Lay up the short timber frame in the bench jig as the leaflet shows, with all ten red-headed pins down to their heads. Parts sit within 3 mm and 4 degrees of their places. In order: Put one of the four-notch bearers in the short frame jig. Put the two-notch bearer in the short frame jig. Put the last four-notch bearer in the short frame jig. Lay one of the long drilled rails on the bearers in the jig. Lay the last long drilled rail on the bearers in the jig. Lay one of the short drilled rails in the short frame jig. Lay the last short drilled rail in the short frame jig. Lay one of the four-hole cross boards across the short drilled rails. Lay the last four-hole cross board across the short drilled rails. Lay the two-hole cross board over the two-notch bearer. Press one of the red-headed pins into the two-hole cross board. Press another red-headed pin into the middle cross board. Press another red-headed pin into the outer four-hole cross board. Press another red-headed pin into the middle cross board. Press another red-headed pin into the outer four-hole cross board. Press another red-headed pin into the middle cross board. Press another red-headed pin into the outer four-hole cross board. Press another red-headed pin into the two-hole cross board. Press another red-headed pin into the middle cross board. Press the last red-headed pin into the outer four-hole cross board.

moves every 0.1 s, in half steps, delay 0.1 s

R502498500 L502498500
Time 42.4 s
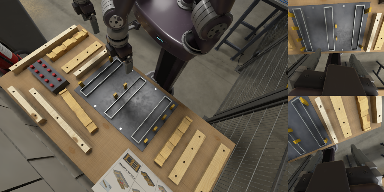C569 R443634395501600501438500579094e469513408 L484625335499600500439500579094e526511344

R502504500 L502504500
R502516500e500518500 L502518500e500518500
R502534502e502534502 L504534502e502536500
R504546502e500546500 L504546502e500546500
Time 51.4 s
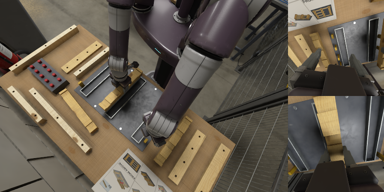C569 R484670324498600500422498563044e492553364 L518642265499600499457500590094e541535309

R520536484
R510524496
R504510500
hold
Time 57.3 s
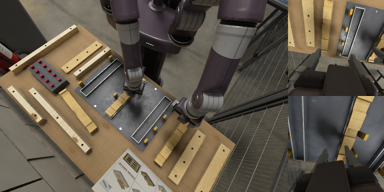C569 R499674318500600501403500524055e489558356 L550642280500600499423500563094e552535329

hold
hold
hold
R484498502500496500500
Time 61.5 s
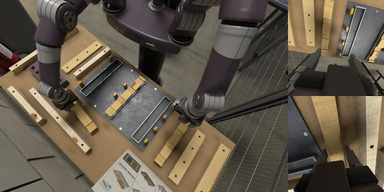C569 R416688304500600501427501431060e437582350 L550642280500600499423500563094e552535330

R500498502500500500460
R500498502500500500460
R500500502500500500460
R500500502500500500490
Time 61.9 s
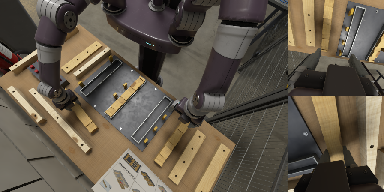C569 R416688304500600501427501431044e437582350 L550642280500600499423500563094e552535330

R500500502500500500490
R500500502500500500490
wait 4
R500484502 L502510494
R500464504500498500500 L504526484
R506434510498488500500 L507548470
R512418520500480500500 L511566458
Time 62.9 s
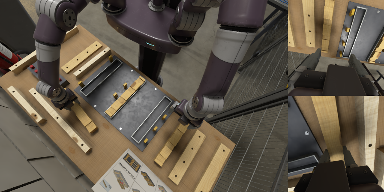C569 R416684304500600501429501430044e438576351 L551646277500600500423500563094e552539324

R519422528500472500500 L513578452
R521442532502466500500 L513582448498500500466
R521462534502462500500 L511582450
R521474536502462498500 L511576454
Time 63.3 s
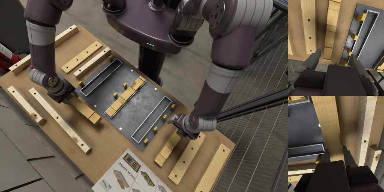C569 R420671309499600500443500418044e441565355 L553660268499600500423499563083e553551314

R523480536500462498500 L509564464
R523484536500462500500 L505552474
R521490538500462500500 L504534484
R521492536500464500500 L502520492
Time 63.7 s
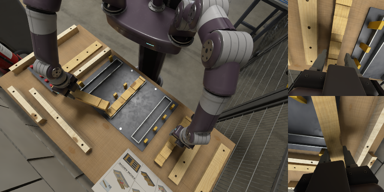C569 R424667316499600501468500405044e443557359 L555675260499600500423500563060e555565306

R521494536500464500500 L500508498
R521496536500464500500
R521498536502462500500
R521498534500462500500
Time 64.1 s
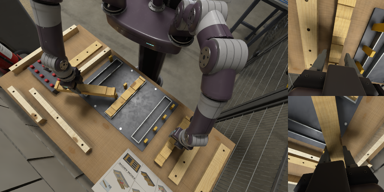C569 R429666323499600500495500400044e445552362 L555678258500600499423500563060e555568305

R521498534500464500500
R521496536500464500500
R521498536500464500500
R523500536500462500500
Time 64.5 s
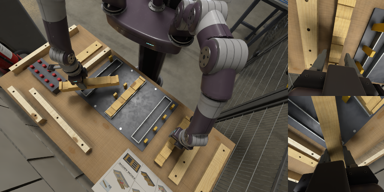C569 R433666329498600500523501403044e448549364 L555678258500600499423500563060e555568305

R523500536500462500500
R521502534500464500500
R521506534500464498500
R521510536502464498500
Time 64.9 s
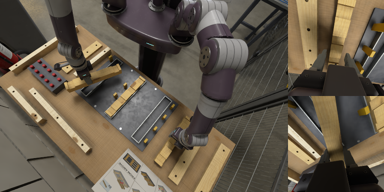C569 R438667337498600499552500414044e450546367 L555678258500600499423500563060e555568305

R519512534500464500500
R519518532500466500500
R517526528500472498500
R512530522502480498500
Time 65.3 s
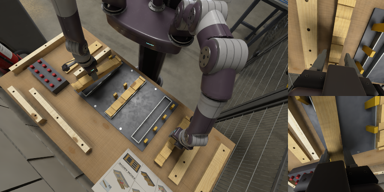C569 R442670343498600499570500429044e451547367 L555678258500600499423500563060e555568305

R508528514500488500500
R504520506
hold
R500500504
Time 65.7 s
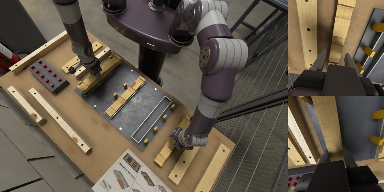C569 R444676346499600499577500436044e451551365 L555678258500600499423500563060e555568305

hold
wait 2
R500498502500498500500
hold
L498496504
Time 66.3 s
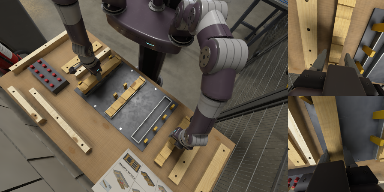C569 R444677346499600499578500437044e451551364 L555678258500600499423500563060e555568305

hold
hold
R498496502
hold
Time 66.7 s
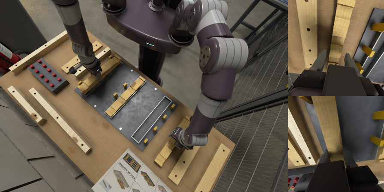C569 R444677346499600499578500437044e451551364 L555678259500600499423500563060e554568305

R500498502
R500504504
R500512506
R500516506498500500500
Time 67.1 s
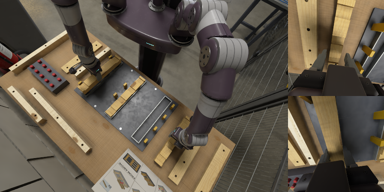C569 R444678346499600499578500437044e450552364 L555678259500600499423500563060e554568305

R500516504
R502512506
R502506506
R502508506504500498500e496508484 Le500502502
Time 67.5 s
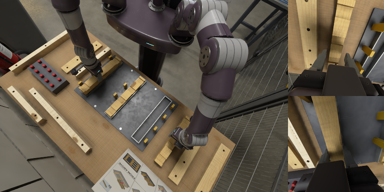C569 R444681346499600498578500437044e450555362 L555678258500600499423500563060e554568305

R500512504506500498500e494514480
R500514502506500498500e494516484
R500514502502500498500e496516490
R500512502e496514492
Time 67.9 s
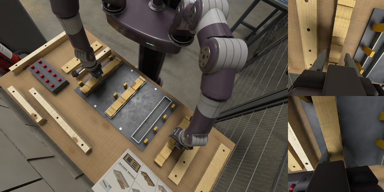C569 R444684346500600501578501437044e449557360 L555678258500600499423500563060e554568305

R498508502e498512494
R498504502e500506496
Re500502498
hold
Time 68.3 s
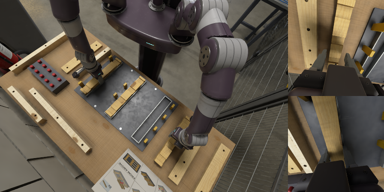C569 R444686346500600501578500437044e448559359 L555678259500600499423500563060e555568305

hold
hold
L500510502
L500524502
L500534504
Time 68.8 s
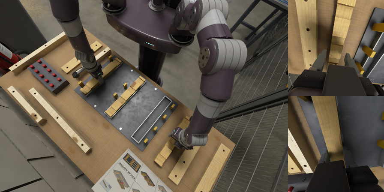C569 R444686346500600501578500437044e448559359 L555680259500600499423500563060e555568305

L500534502
L500528504
L500516502
L500506502
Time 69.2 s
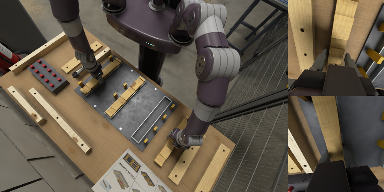C569 R444686346500600501578500437044e448559359 L555687259500600499423500563060e555575303

hold
hold
L498496502498500498460
L498498502498500498460
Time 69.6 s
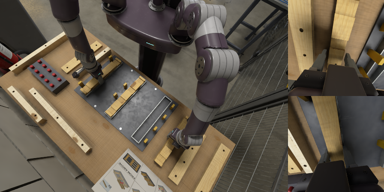C569 R444686346500600501578500437044e448559359 L555687259500600499423501563043e554575303

L500498502500500500460
L500498502500500500490
L500498502500500500490
L500498502500500500490
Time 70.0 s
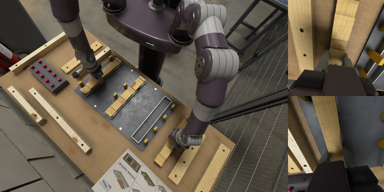C569 R444686346500600501578500437044e448559359 L555687259500600499422501563044e554575303

hold
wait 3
R500498502500500500511 L500484504
R500496502 L498466504
R500484502 L494436506
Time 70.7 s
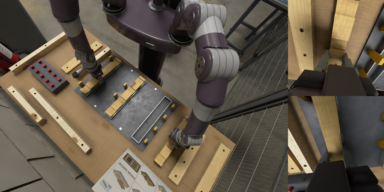C569 R444686346500600501578500437052e448559359 L555687259500600499423501563044e554574303

R498472504500502500500 L486414516
R492468508500508500500 L473406531
R484470514500514500500 L457416545
R474478519500524500500 L443438557500500502500
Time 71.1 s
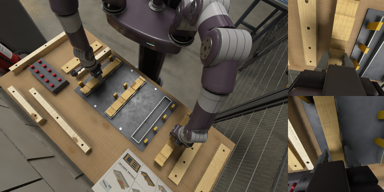C569 R444681347500600501576501435055e448555361 L552671262500600498423501563044e553561309

R466486523500534500489 L433462567
R463492525500538500500 L428486574500500502500
R461494525500538500500 L426502576
R463494525500538500500 L431522569500500502500
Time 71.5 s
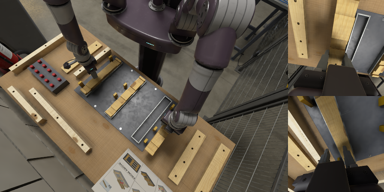C569 R436678351500600501557500418044e442552366 L537663276499600497422501563044e543548319

R463496525500538500500 L443538559
R463496525500538500500 L461548543
R463496525500538500500 L479546526
R463498527500538502500 L490536512
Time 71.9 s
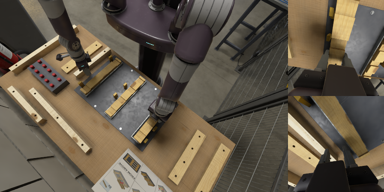C569 R429677355501600500535500406044e437551369 L527670286499600497422501563044e537551319

R463498527502540502500 L498522508
R463496525502538500500 L500508502
R463496525500538500500
R463498525500538500500
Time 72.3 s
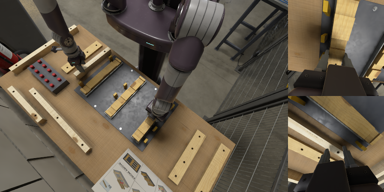C569 R420677361501600501504501400044e430551375 L526676287498600497422501563044e535555317

R463498525500538502500
R463496525500538502500
R463496525500538500500
R463496527500538500500
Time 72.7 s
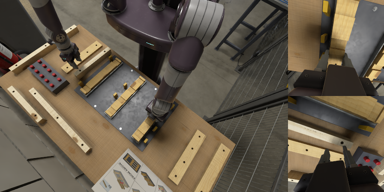C569 R413677365501600500479501402044e426551378 L525676287498600497422501563044e535555317

R463498527500538500500
R463498525500538502500
R463498525502538502500
R465496525502538500500
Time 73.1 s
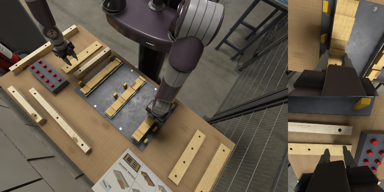C569 R405676370501600500453500412044e421552383 L525676287498600497422501563044e535555317

R463496525500538500500
R463496525500538500500
R463496525500538502500
R465496525500538502500
